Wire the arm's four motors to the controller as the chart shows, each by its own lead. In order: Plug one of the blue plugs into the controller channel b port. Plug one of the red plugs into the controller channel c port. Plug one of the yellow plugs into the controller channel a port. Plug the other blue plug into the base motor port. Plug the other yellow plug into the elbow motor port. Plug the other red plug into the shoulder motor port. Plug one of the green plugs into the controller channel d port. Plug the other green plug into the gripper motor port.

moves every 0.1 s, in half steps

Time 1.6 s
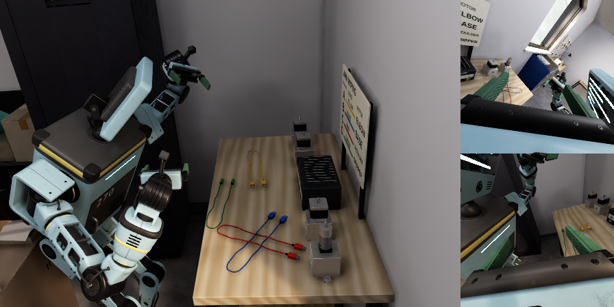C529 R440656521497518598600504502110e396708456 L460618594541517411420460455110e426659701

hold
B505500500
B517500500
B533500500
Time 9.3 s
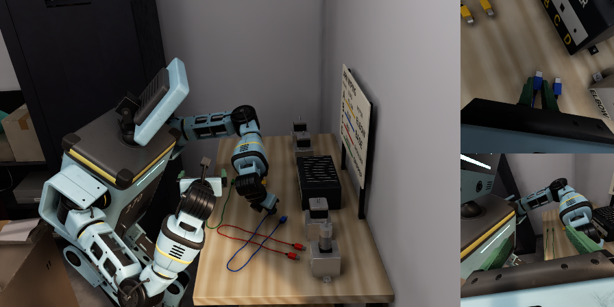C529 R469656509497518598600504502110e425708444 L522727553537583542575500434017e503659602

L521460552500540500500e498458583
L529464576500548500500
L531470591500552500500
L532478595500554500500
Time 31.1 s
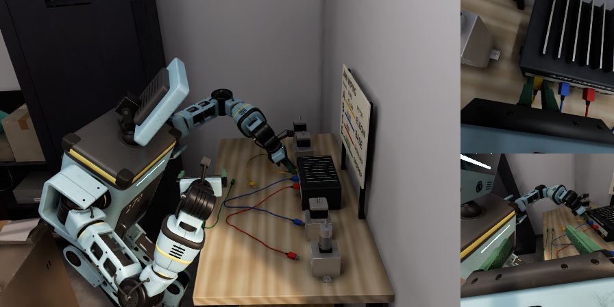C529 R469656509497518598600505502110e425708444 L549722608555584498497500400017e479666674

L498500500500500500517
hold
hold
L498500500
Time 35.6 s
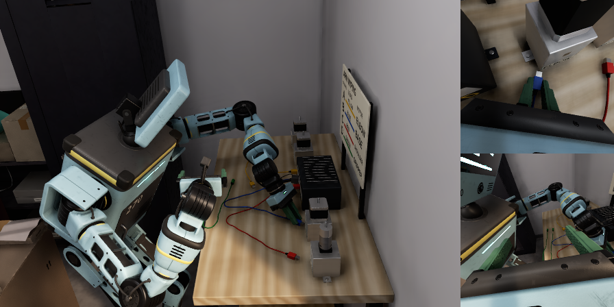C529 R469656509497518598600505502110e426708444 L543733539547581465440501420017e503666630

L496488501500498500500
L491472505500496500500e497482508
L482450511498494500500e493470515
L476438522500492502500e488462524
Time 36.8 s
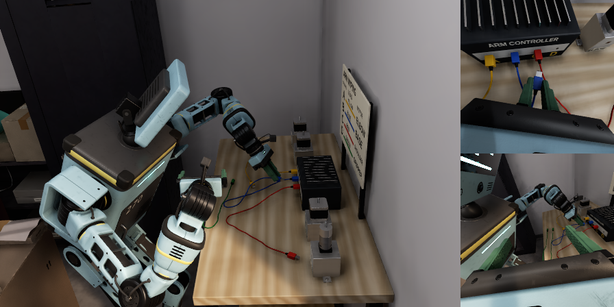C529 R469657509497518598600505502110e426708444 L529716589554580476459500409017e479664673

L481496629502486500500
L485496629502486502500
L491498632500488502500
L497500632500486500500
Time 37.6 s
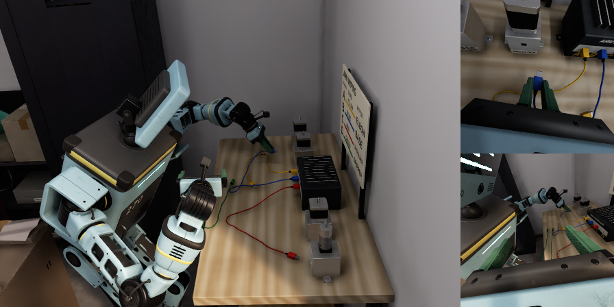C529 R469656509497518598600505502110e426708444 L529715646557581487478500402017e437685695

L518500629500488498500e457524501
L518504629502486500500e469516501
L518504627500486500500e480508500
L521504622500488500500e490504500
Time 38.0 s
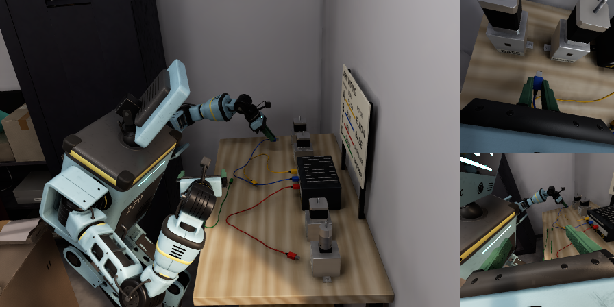C529 R469656509497518598600505502110e426708444 L534716674558581492487499401017e429689695

L526508604502488498500e508498499
L534514581502488500500e520492500
L540518550502492500500
L543520524500494498500
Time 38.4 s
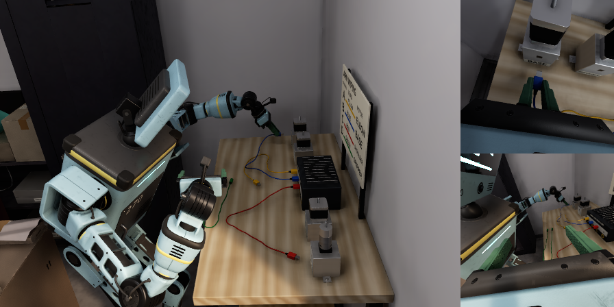C529 R469656509497518598600504502110e426708444 L541719689559581496494500400017e433687695

L533518508
L522510500
L513506498
hold
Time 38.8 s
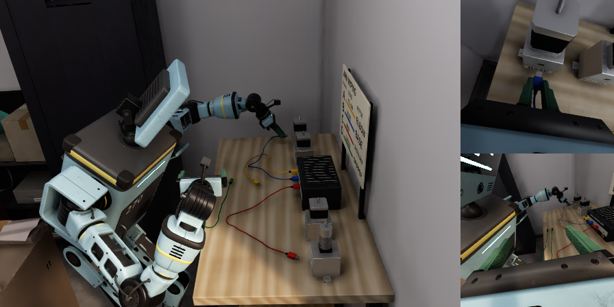C529 R469656509497518598600505502110e426708444 L546722690559581497495500400017e437685694

L502502498
hold
hold
hold
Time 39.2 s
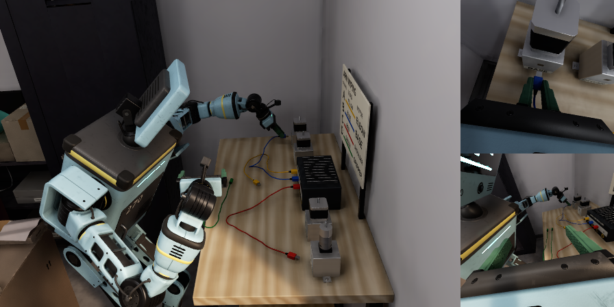C529 R469656509497518598600505502110e426708444 L546722689559581497495500400017e437685694

hold
hold
hold
hold
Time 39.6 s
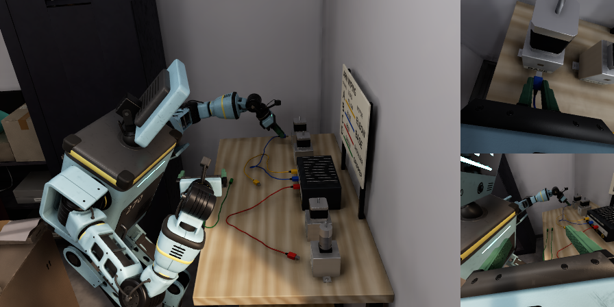C529 R469656509497518598600505502110e426708444 L546722689559581497495500400017e437685694

hold
hold
hold
L508502499500496502500
L516502499
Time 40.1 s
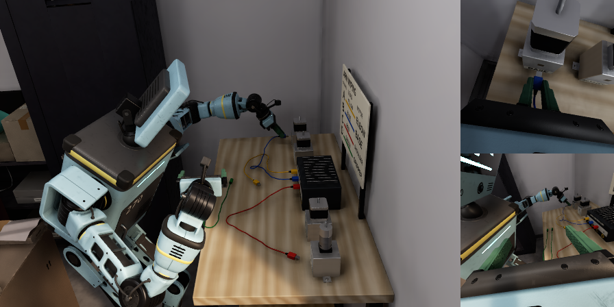C529 R469656509497518598600504502110e426708444 L547722689559581498496500400017e438685694

L518502499
L516500499500498498500
L514500500
L514500498
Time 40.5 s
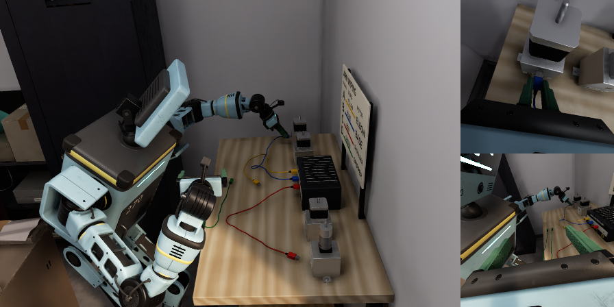C529 R469656509497518598600504502110e426708444 L550722689559581499498500400017e441683694

L516500499
L518500501
L518500501500500498500
L520500501501500496500
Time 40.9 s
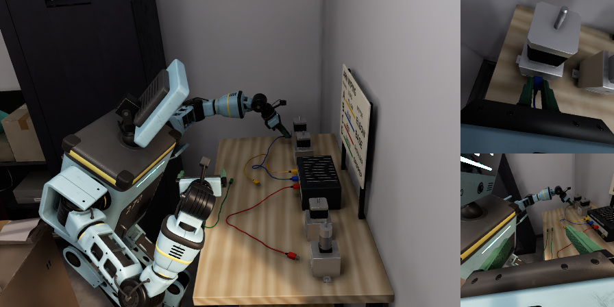C529 R469656509497518598600504502110e426708444 L552722689558581498498500400017e444681693

L520500501501500494500
L516500501501500492500
hold
hold
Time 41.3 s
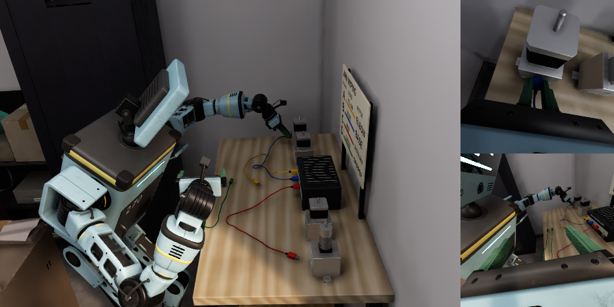C529 R469656509497518598600504502110e426708444 L553722689559580498497500400017e444681693

hold
L506500501500500498500
L500500502500500500500
L498500502
L498500500500500500517
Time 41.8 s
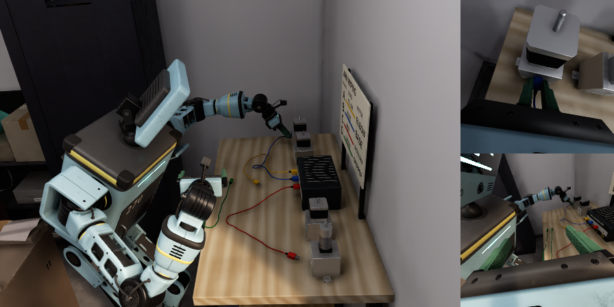C529 R469656509497518598600505502110e426708444 L553722689559580498497500400019e444682693

L498500500e498506500
Le496508499
hold
hold
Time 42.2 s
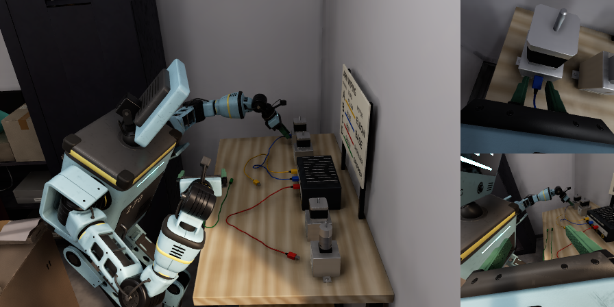C529 R469656509497518598600504502110e426708444 L552722689559581498497500400034e444682693

hold
hold
L492490501500504500500
L482478497500508500526
L468466484500516500500
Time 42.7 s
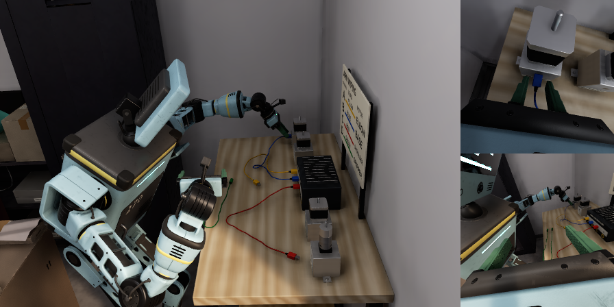C529 R469656509497518598600505502110e426708444 L551720689559581496494500400036e442683694

L457462466500524500500
L453472435500530500500e467516504
L451484408500534500500e469518503
L450492392500536500500e480514500
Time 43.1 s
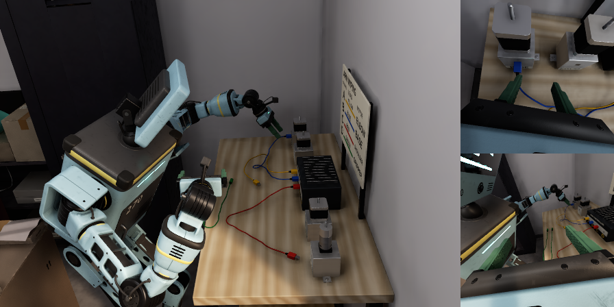C529 R469656509497518598600505502110e426708444 L540714676558580484473501404060e435686695

L449496384500536502500e482512501
L450500382500536502500e490508500
L448504381500536502500e494502501
L448508381500538502500
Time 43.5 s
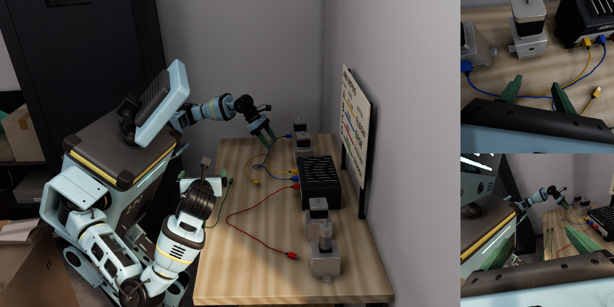C529 R469656509497518598600505502110e426708444 L529713651551581470449501414060e432688695

L448510381498538502500e508498499
L449512384498538500500e517500497
L449514385500536500500e523494498
L453518398500532502500
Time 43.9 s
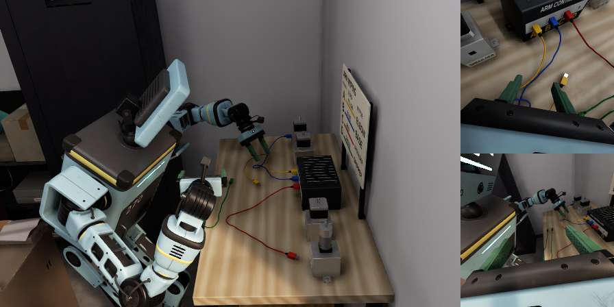C529 R469656509497518598600505502110e426708444 L517716626541581457427501432060e435687694

L460520414498526502500
L469524436498522502500
L477524455500518500500
L486520473500512500500
